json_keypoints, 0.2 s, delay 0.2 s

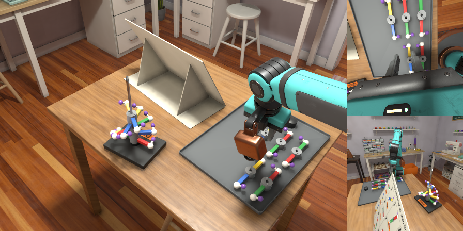R 514 -87 896, 9 -23 -97, -94 -33 -1, 31. Camera 107 462 1524, 64 -39 -66, -52 -86 0
{"arm": {"points": [503.6, -59.1, 1012.5, 538.1, -78.6, 896.4, 490.1, -95.5, 896.1]}}

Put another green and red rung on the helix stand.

{"arm": {"points": [471.1, -137.5, 958.2, 502.7, -159.5, 841.7, 453.1, -171.4, 841.6]}}
